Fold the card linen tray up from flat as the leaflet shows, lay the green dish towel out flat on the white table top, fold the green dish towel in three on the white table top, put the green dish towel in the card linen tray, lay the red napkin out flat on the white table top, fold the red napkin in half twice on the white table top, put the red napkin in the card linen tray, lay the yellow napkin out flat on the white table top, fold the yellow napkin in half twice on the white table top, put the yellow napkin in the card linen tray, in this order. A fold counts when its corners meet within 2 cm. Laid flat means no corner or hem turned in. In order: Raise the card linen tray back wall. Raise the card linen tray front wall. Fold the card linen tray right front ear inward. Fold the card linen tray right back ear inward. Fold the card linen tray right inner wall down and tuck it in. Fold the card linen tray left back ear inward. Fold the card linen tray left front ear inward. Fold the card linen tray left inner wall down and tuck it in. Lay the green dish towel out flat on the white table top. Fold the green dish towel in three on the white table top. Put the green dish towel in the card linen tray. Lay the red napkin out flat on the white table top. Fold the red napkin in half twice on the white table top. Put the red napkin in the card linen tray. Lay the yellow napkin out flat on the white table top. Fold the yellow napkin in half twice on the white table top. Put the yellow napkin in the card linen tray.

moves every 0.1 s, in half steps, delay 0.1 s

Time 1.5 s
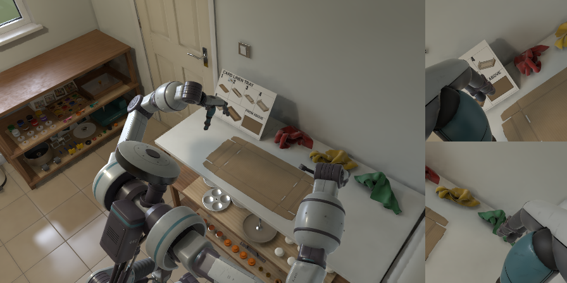C545 R597783457500600500571500570119t521487652i530630654m506630655e535760337 L487785573500600500429500430119t521514652i530370654m506370654e387791610

hold
L506506499500504500500t500497501i500503501m500504500e494496501
L514514500500508500500t500495501m500502500e484486500
L520522501500512500500t500486504i500509503m500505501e478480499
L524524498500514498500t500499500i500501500m500502500e476480500
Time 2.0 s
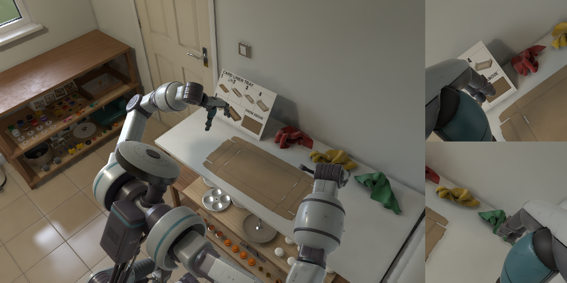C545 R597783456500600500571500570119t521487652i530630654m506630655e535761337 L489787573500600500426500433116t522509653i530373654m506372654e386790610

L526532498500516498500t500499500i500503500m500505500e484496500
L528534498500516500500t500500499i500504499e494512503
L530538499500518500500t500494500i500508500m500507500e502522502
L534546497498518498500t500491500i500510500m500508500
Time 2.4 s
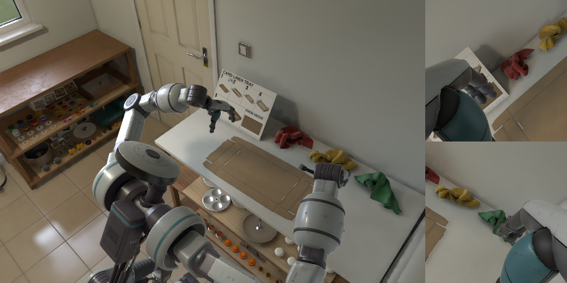C545 R597783456500600500571500570119t521487652i530630654m506630655e535760337 L494793573499600500419500441106t522505654i530380655m506377655e383788610

L534552499498520498500t500490500i500510500m500510500
L536558499500522498500t500490500i500510500m500511500
L536564499500522500500t500490500i500510500m500511500
L536570499500524500500t500491500i500510500m500511500
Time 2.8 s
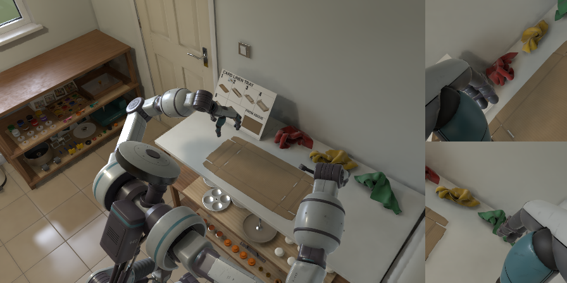C545 R597783456500600500571500570119t521487652i530630654m506630655e535761337 L502804572500600500411500454082t522493654i530393655m506390655e385795610

L536576499500524498500t500491500i500510500m500511500e500542498
L538578498500524498500t500492500i500510500m500511500e500542498
L536576499500522498500t500491500i500511500m500511500e503542495
L536576499500522498500t500491500i500511500m500511500e507544495
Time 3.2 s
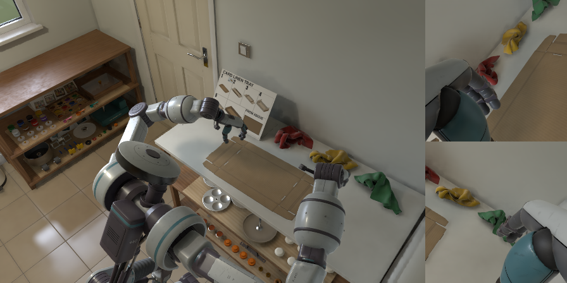C545 R597783456500600500571500570119t521487652i530630654m506630655e535760337 L509819572499600500405499470058t522482654i530405655m506404655e386804610

L534576499500522498500t500491500i500511500m500511500e507542495
L534576497500520500500t500490500m500511500e509542495
L530572497500518500500t500489500i500507500m500511500e509538493
L528572496500518498500t500489500i500507500m500506500e507538493
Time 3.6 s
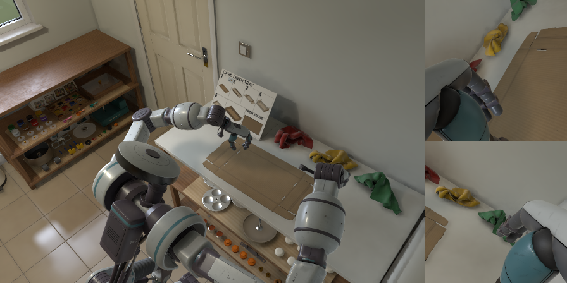C545 R597783457500600500571500570119t521487652i530630654m506630655e535760337 L516835572499600500401499485033t522471654i530417655m506418655e388812609

L524570498500516498500t500489499i500507499m500506499e505538493
L522566499500514498500i500507499m500506499e507534493
L522562499500512500500t500495500i500506500m500505500e507530493
L520564497500512500500t500497500m500504500e507530493
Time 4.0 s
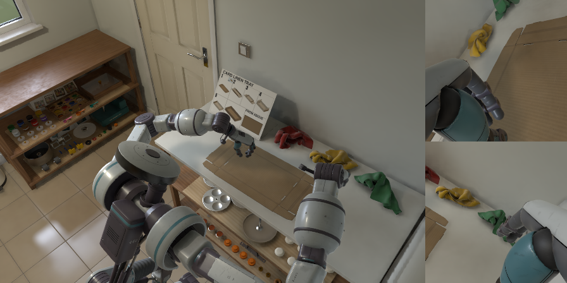C545 R597783457500600500571500570119t521487652i530630654m506630655e535760337 L522849571500600500400500496013t522459653i530426654m506426654e390819607

L514546498500508498500t500496500i500505500m500504500
L506522499500504498500t500495500i500506500m500505500
Lt500495500i500506500m500505500
Lt500495500i500505500m500505500
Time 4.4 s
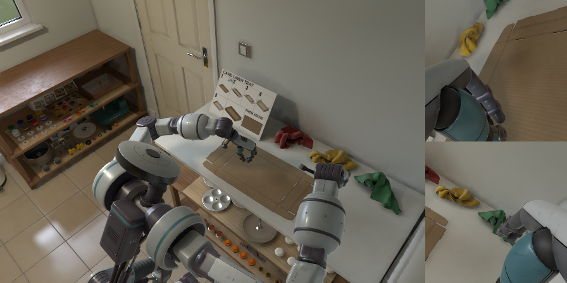C545 R597783457500600500571500570119t521487652i530630654m506630655e535760337 L524857571500600500400500501003t522455653i530432655m506431654e391824606

Lt499495500
L500504500t500495498i500504498m500501499
L500508500t501487495i500509496m500504498
L500512500t503476490i499516492m500508496
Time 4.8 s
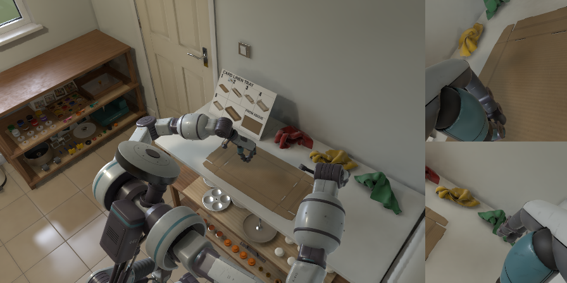C545 R597783456500600500571500570119t521487652i530630654m506630655e535760337 L524857571500600500400500501000t521450653i530436655m506435654e391824606

L500512500t504468486i499522490m501511495
L500512500m501508496
L500512500
L498512500
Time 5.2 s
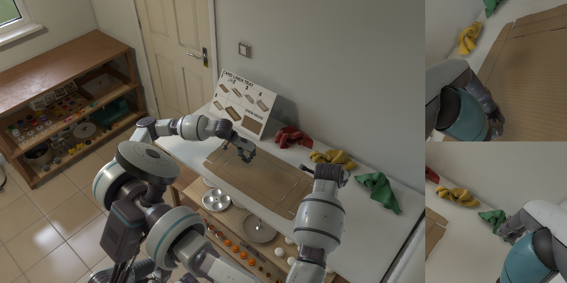C545 R597783456500600500571500570119t521487652i530630654m506630655e535760337 L524859571500600500400500501000t520447652i528435655m507439652e390825606

L498512500
L500512500
L500512500
L500512500
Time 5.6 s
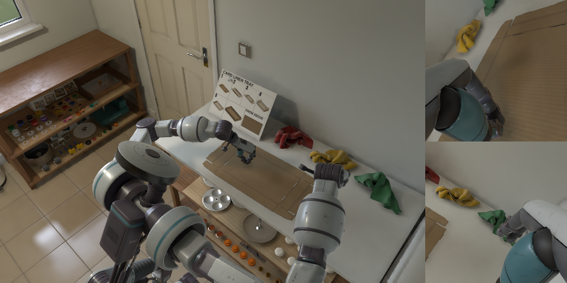C545 R597783456500600500571500570119t521487652i530630654m506630655e535760337 L524862571500600500400500501000t520447652i527435655m507439652e390827606

L500512500
L500512500
L500512500
L500512500
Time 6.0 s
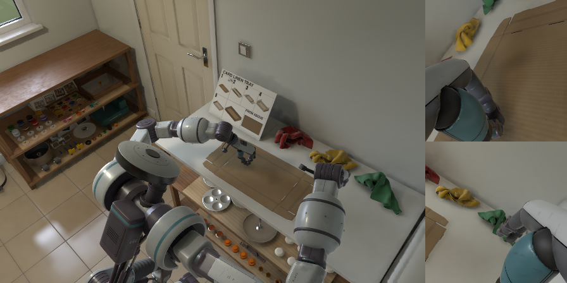C545 R597783456500600500571500570119t521487652i530630654m506630655e535760337 L524864571500600500400500501000t520447652i527435655m507439652e390828605

L500514500
L500514500
L500512500
L500510500
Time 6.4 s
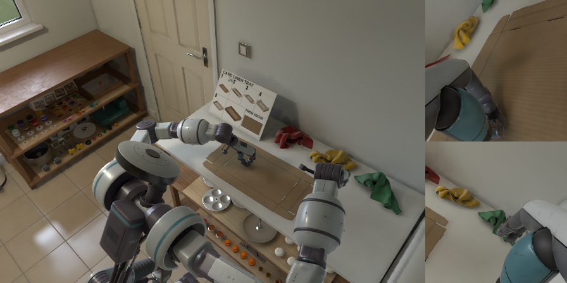C545 R597783456500600500571500570119t521487652i530630654m506630655e535760337 L524867571500600500400500501000t520447652i527435655m507439652e389829605

L500512500
L500514500
L500500500
hold
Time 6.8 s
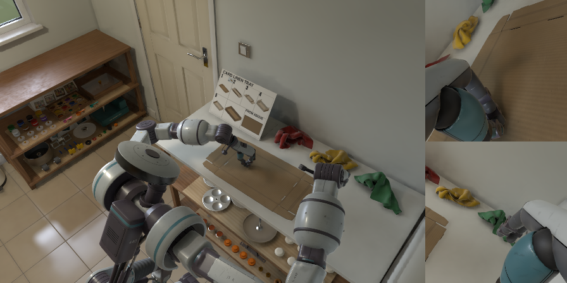C545 R597783456500600500571500570119t521487652i530630654m506630655e535760337 L524868571501600500400501501000t520447652i527436655m507439652e389830605

hold
hold
hold
hold
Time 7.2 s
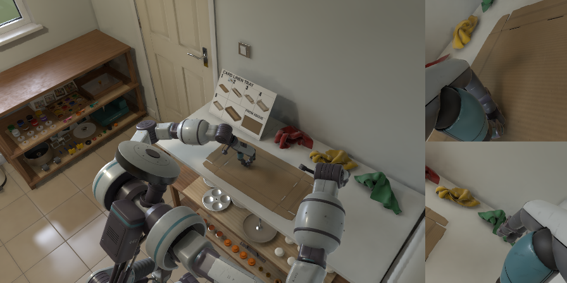C545 R597783456500600500571500570119t521487652i530630654m506630655e535760337 L524868571500600500400500501000t520447652i527436655m507439652e389830605

L500502502
L500506502
L500512500
L500516500t506471486
L500518500
L500520500
